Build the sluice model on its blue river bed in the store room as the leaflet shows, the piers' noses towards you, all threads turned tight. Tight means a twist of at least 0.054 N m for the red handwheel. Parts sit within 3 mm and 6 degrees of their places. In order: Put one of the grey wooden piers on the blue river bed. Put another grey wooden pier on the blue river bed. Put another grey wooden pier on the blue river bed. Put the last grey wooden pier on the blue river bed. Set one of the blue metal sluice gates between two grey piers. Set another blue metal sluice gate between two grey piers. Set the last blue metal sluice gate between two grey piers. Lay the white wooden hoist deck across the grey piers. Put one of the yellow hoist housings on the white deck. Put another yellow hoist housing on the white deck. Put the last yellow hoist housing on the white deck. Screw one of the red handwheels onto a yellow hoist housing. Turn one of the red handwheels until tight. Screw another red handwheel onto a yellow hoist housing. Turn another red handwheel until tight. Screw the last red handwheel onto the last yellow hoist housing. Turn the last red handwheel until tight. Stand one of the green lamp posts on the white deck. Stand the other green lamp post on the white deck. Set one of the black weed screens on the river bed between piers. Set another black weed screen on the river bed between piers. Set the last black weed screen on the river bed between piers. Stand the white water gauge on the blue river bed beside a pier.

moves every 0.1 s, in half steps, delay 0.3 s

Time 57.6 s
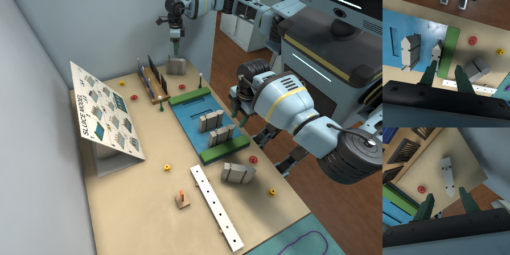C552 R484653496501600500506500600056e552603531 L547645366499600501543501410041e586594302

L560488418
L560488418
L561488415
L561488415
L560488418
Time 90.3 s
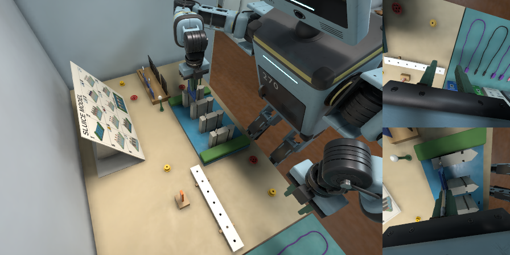C552 R506649415501600501590499543003e494600490 L569635290500600500543500410041e640598264

hold
R500502500
R500506500
R500508500
R500508500
hold
R500502500
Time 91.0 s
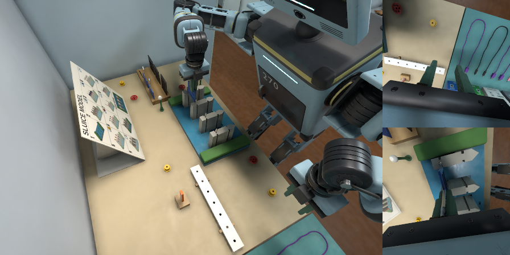C552 R506650415500600501590499543003e494600490 L569635290500600500543500410041e640598264

hold
hold
R500510500
R500524500
R500538500
R498548501
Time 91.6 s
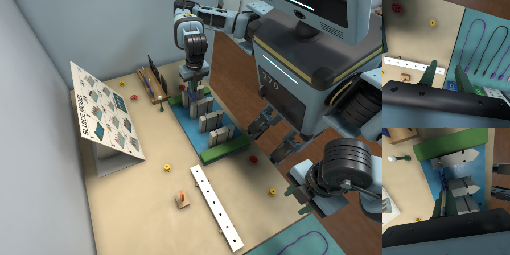C552 R506651415500600501590499543003e494601490 L569635290500600500543500410041e640598264

R498552501
R500552500
R500548500
R500546500e501516497
R499534498e500510500
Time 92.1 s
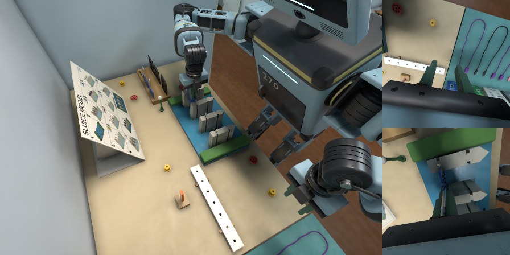C552 R506662415501600501590499543003e494607491 L569635290500600500543500410041e640598264

R500522500e501508502
R500510500
hold
hold
hold
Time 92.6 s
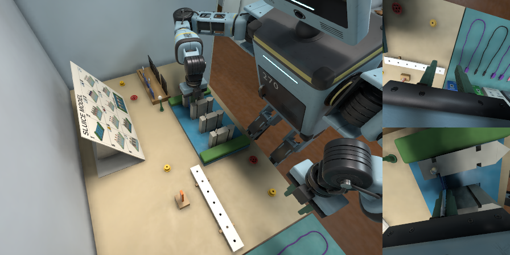C552 R506672415501600501590499543003e495611491 L569635290500600500543500410041e640598264

R498500501500500500515
hold
hold
hold
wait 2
R502486499
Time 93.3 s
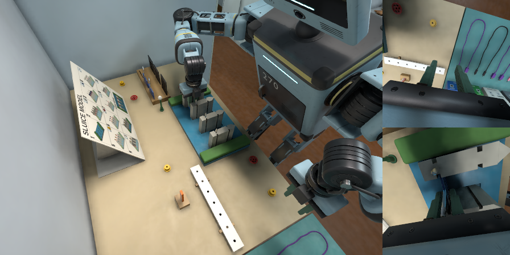C552 R506673415500600501590499543018e495611491 L569635290500600500543500410041e640598264

R502468499
R500440500
R500418500
R501408502
R497410503e500456504
R484430513e506464513
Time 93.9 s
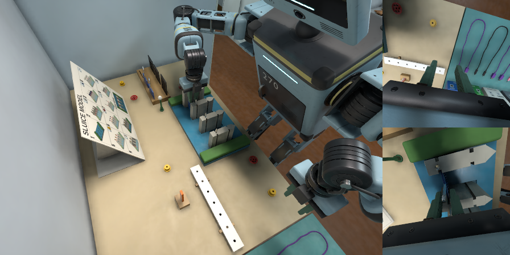C552 R506663415500600501590500543018e494608491 L569635290500600500543500410041e640598264

R467452525500500500505e512480528
R446476543e521490543
R430492556
R419498561
R418502563
